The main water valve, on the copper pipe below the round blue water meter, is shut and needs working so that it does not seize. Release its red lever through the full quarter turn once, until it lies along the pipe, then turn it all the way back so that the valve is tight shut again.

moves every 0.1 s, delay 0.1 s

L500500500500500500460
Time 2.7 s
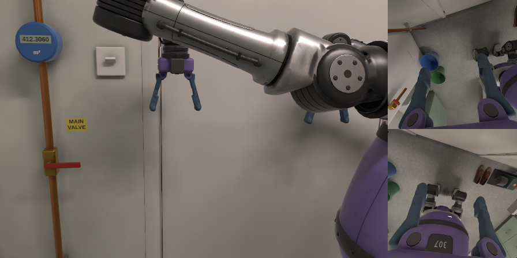C512 R598547492500600500599500515100e674515487 L489534465500600500599500516100e476479386

L499501500502498498460
L498502501506495495460
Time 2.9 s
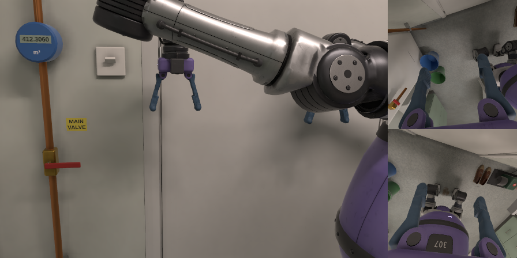C512 R598547492500600500599500515100e674515487 L489534465500600500599500516099e476479386

L494504502510493493460
L489507502512491492477
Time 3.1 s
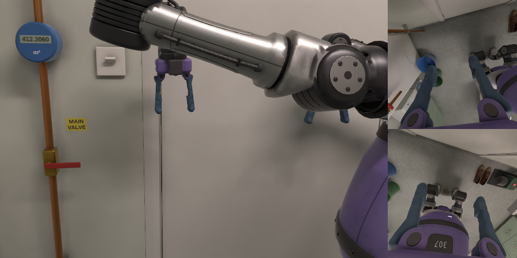C512 R598547492500600500599500515100e674515487 L488535465504600506598494520060e475483383

L485510502513490491500
L481513503513490491500
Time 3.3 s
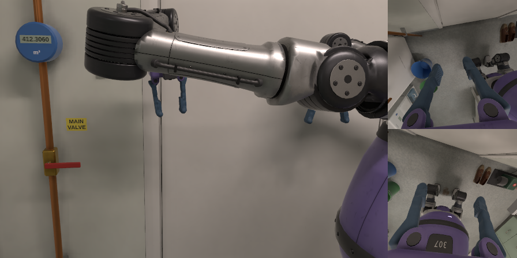C512 R598547492500600500599500515100e674515487 L485536465510598517595486526045e472494379

L480515504512491491500e506578498
L480516503512490491500
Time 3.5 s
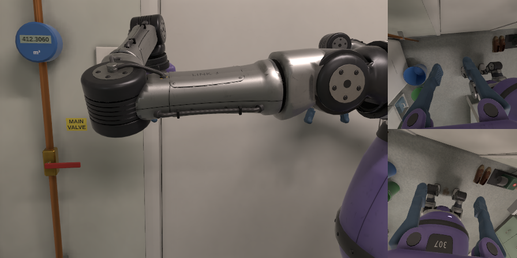C512 R598547492500600500599500515100e674515487 L481539466516595528592475531045e472514377

L478517500512490491500
L475519500512490491500
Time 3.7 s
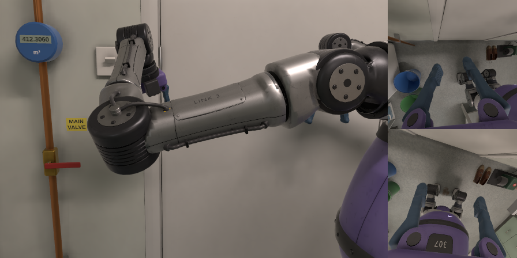C512 R598547492500600500599500515100e674516487 L475544467521589540586463536045e476534376

L473519501512489492500
L472517502513489492500
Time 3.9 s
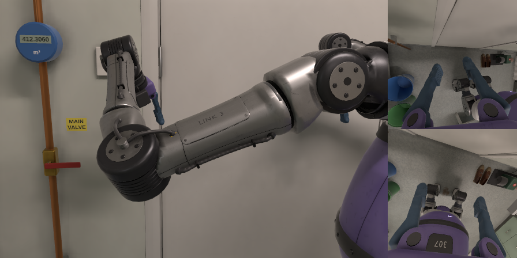C512 R598547492500600500599500515100e674516487 L471547467523585548581456538045e478539375

L472517502513490491500
L473518501512490491500
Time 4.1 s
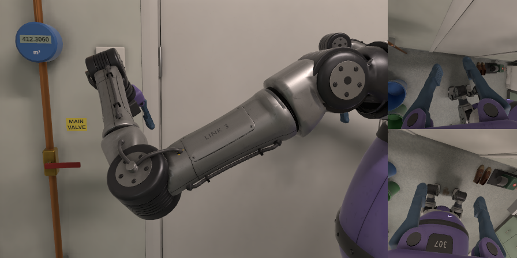C512 R598547492500600500599500515100e674516487 L465551467525578558575447539045e482547374

L474518501512489492500
L474517500513489492500
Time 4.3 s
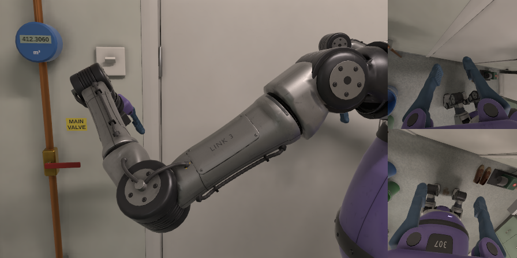C512 R598547492500600500599500515100e674516487 L459555467525570567568438540045e486553374

L473517499513489491500
L472517498512490491500
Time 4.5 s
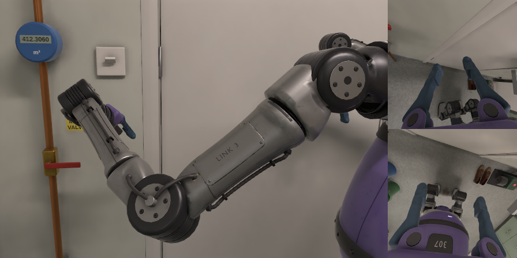C512 R598547492500600500599500515100e674516487 L453559467524561575560430538045e489558374

L472517499512490491500
L472516499513489491500
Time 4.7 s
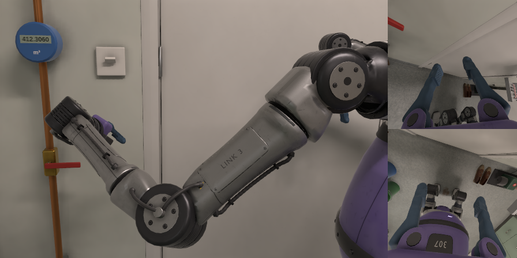C512 R598547492500600500599500515100e674516487 L446562467522552582552422536045e492562375

L473516500513489492500
L473517500512489492500
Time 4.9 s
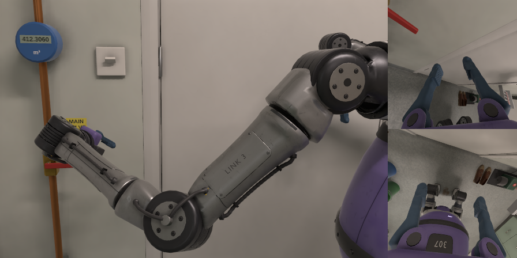C512 R598547492500600500599500515100e674516487 L439567467517540590542414530045e496566378

L474517501513489491500
L475517501513489491500
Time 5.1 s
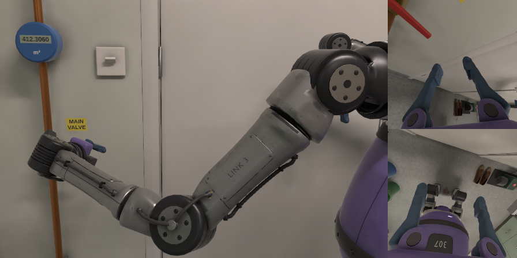C512 R598547492500600500599500515100e674516487 L434570467513532594535410526045e497567380

L476516501512489491500
L477516501512489491500
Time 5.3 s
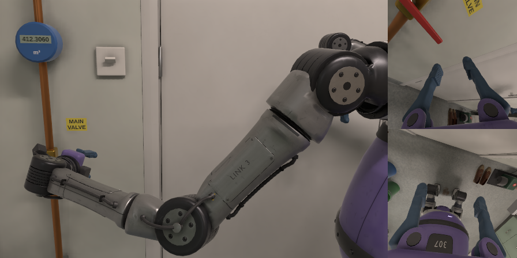C512 R598547492500600500599500515100e674516487 L428574467506520598525405517045e499569385

L478516501513489491500
L480514502513489492500
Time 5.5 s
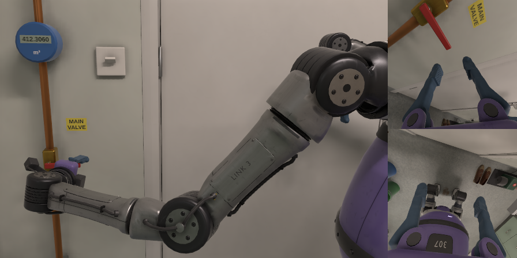C512 R598547492500600500599500515100e674516487 L424577467501512599519402512045e499570387

L484510501512489492500
L488507500512489491500
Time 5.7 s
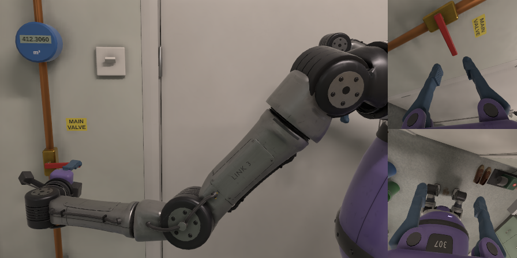C512 R598547492500600500599500515100e674516487 L420580468493502600512401503045e500570391

L491504499511491492500
L494503500508493494500
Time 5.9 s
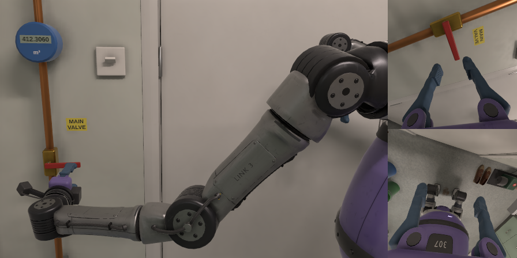C512 R598547492500600500599500515100e674516487 L417581467484492598504400492045e502571395

L496502500505495497500
L498500500502498499500
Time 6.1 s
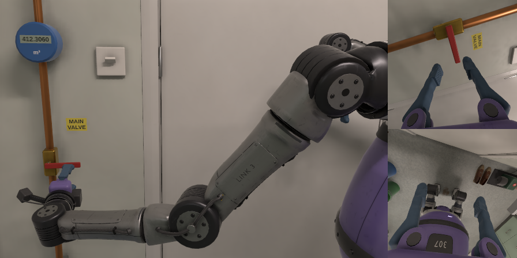C512 R598547492500600500599500515100e674516487 L416582467480488597502401488045e504572396

hold
hold
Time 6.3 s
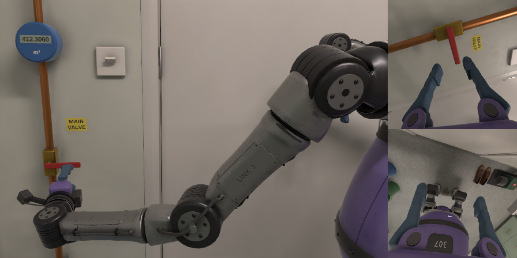C512 R598547492500600500599500515100e674516487 L416582467480488597502401488045e504572396

L501500501
L501497507
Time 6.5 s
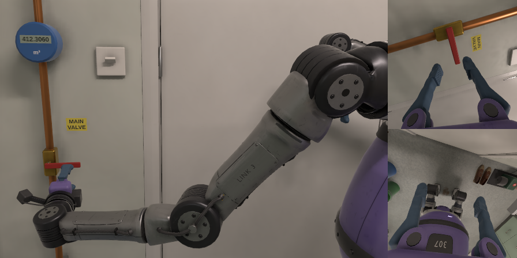C512 R598547492500600500599500515100e674516487 L416582467480488597502401488045e504572396

L500494515500500500487
L499492522
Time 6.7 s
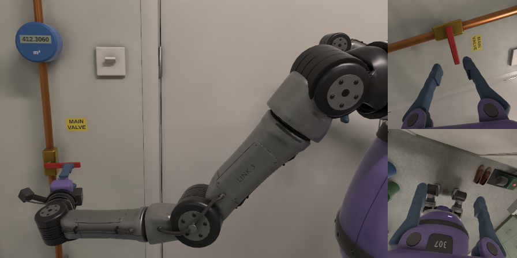C512 R598547492500600500599500515100e674516487 L416581470480488597502401488045e504572397

L498493526
L498495525
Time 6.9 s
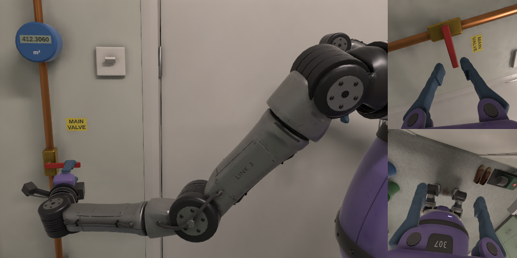C512 R598547492500600500599500515100e674516487 L416579476480488597502401488032e502570402

L498496520
L498497514
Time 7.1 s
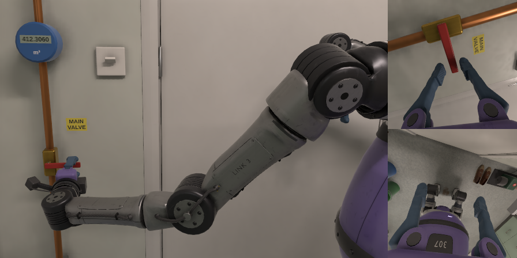C512 R598547492500600500599500515100e674516487 L415578481480488597502401488032e501568404

L498498509
L498500504
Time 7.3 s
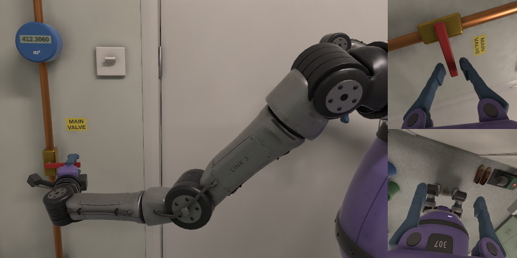C512 R598547492500600500599500515100e674516487 L415577483480488597502401488032e501567405

L499500501
hold
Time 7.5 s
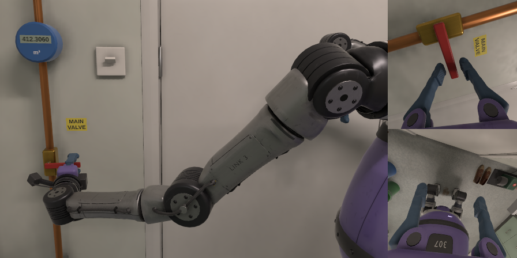C512 R598547492500600500599500515100e674516487 L414577484480488597502401488032e500567406

L500501500500500500468
hold
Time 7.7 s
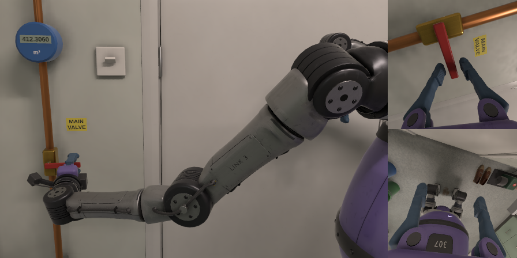C512 R598547492500600500599500515100e674516487 L415577484480488597502401488028e500567406

hold
hold
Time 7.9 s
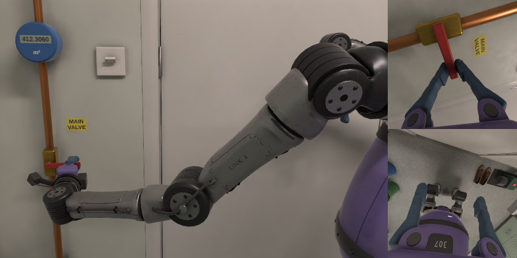C512 R598547492500600500599500515100e674516487 L414577484480488597502401488011e500566406

L500501499500500499500
L500498499501500495500
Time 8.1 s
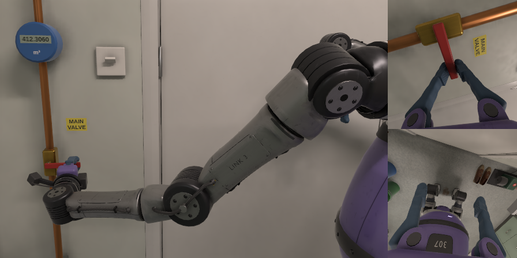C512 R598547492500600500599500515100e674516487 L414577484480488597501401488010e500566406

L500495499501500490500
L499492499502500485500
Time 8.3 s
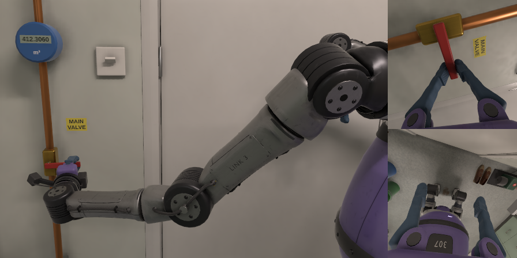C512 R598547492500600500599500515100e674516487 L414576484479489597495401488010e501567406

L498489498504500482500
L497489498504500480500
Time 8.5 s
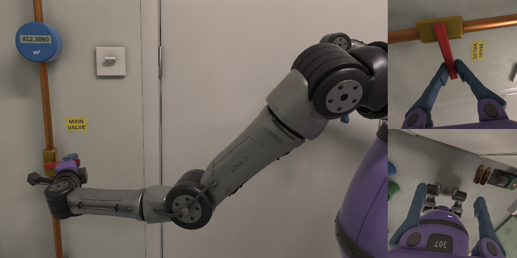C512 R598547492500600500599500515100e674516487 L414574484478490597481403486010e502568405

L496489498503500480500
L495490497503499481500
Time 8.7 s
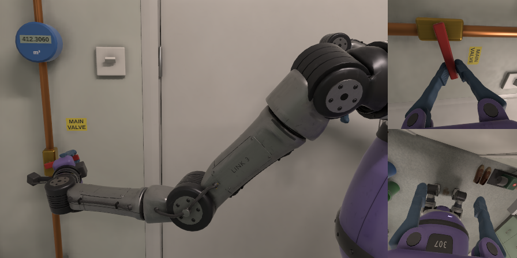C512 R598547492500600500599500515100e674516487 L414572484477491597471406484010e502568405

L495491497504499481500
L494491497504500480500
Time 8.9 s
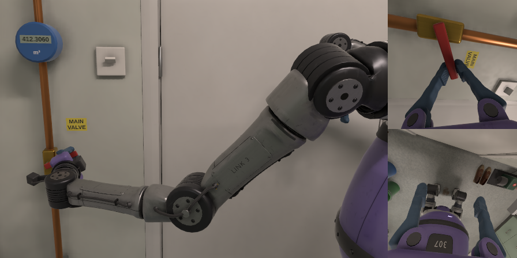C512 R598547492500600500599500515100e674516487 L413570484475493597458411482009e502569404

L494491497504500480500e496498493
L494492497504499480500
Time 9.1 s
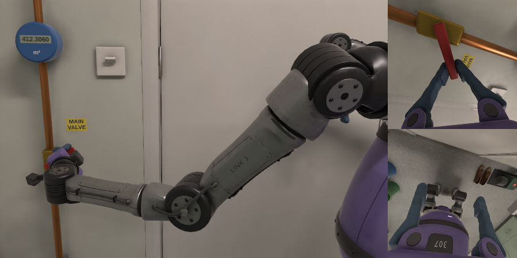C512 R598547492500600500599500515100e674515487 L411567483474494596442421480009e500568403

L493493497504499480500
L493494497503500479500
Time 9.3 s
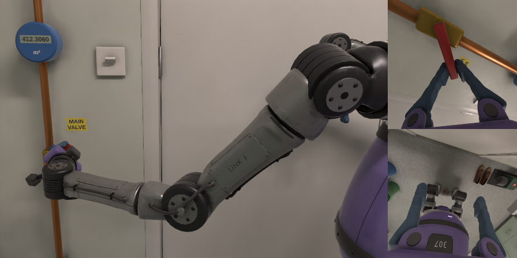C512 R598547492500600500599500515100e674515487 L410565483473495596435428478009e500567402

L492494496503500479500
L491495496504500479500
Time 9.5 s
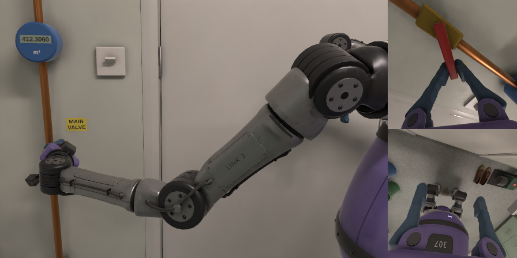C512 R598547492500600500599500515100e674515487 L408564483473497596424439477009e498566402

L491495496504500479500
L490496496503500480500
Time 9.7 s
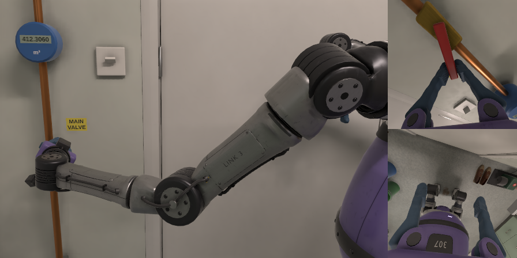C512 R598547492500600500599500515100e674515487 L405562483473499596415454475009e495563402

L490497495503500479500
L489497495503499479500
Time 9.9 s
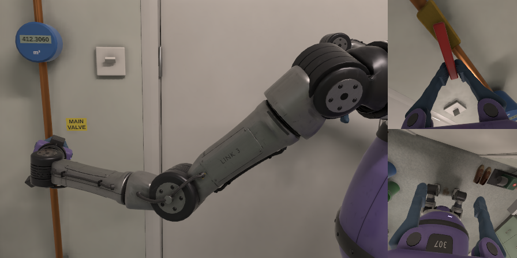C512 R598547492500600500599500515100e674516487 L403561482473500596410464475009e494562402

L489498495503499479500
L489499496503499479500
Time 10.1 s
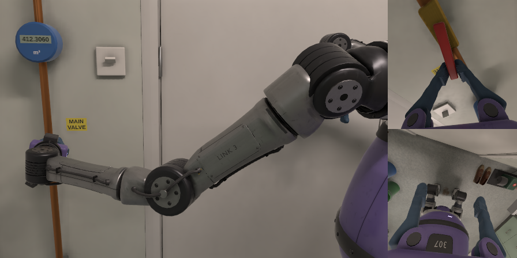C512 R598547492500600500599500515100e674515487 L401560482473502596406478474009e492560402

L490500497503500480500
L493501497502500484500
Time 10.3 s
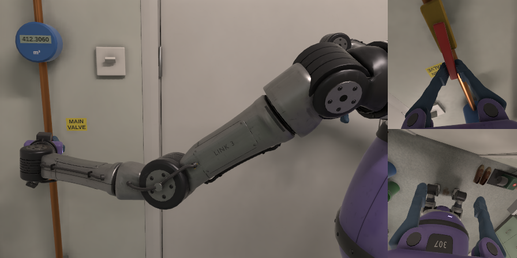C512 R598547492500600500599500515100e674515487 L398560482473504596404496474009e488555403

L496501498501500489500
L498501498501500493500
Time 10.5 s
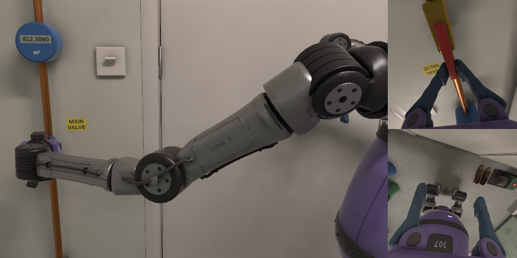C512 R598547492500600500599500515100e674515487 L397560481474505596404503474009e487553403

hold
hold
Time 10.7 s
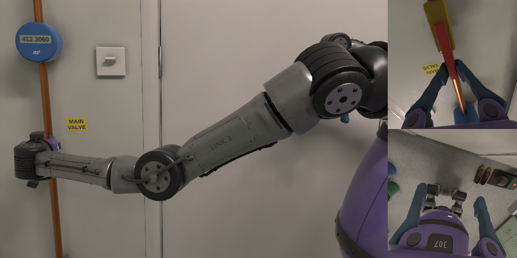C512 R598547492500600500599500515100e674515487 L397560481474505596404503474009e487553403

L502502499500499500500
L504502499499499506500
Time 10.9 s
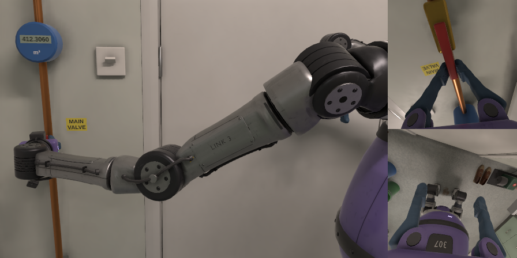C512 R598547492500600500599500515100e674515487 L397560481474505596404503474009e487553403

L509503500498501511500
L512503500497501516500
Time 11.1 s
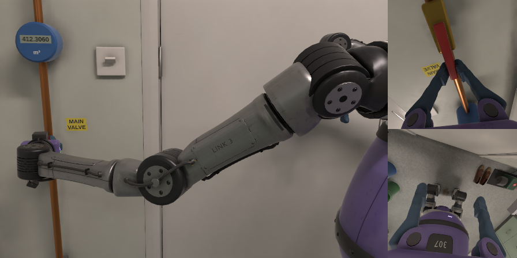C512 R598547492500600500599500515100e674515487 L398560482473504596404493473009e489556403

L512504500497501518500
L512505501497500517500
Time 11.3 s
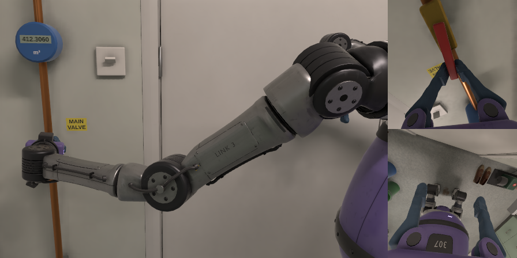C512 R598547492500600500599500515100e674515487 L400560482472503596405482473009e490557402

L512505500497500517500
L512506500497501518500
